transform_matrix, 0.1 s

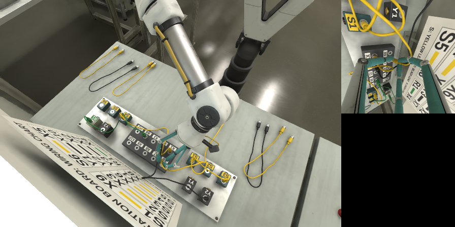R 684 -129 102, 52 -33 -79, 68 -41 61, 15, tips 0 -22 199, 7 2 199, -9 9 201. Base. Camera 772 -46 688, -40 -22 -89, -45 89 -2
matrix: 0.521 0.677 0.519 0.684 0.853 -0.407 -0.326 -0.129 -0.010 0.613 -0.790 0.102; gripper: 0.015; thumb: 0.000 -0.022 0.199; index: 0.007 0.002 0.199; middle: -0.009 0.009 0.201
base: 0.000 0.000 0.000

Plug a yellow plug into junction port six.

matrix: 0.520 0.677 0.521 0.684 0.854 -0.406 -0.325 -0.129 -0.009 0.614 -0.789 0.099; gripper: 0.000; thumb: 0.000 -0.021 0.199; index: 0.002 0.003 0.198; middle: -0.003 0.006 0.199
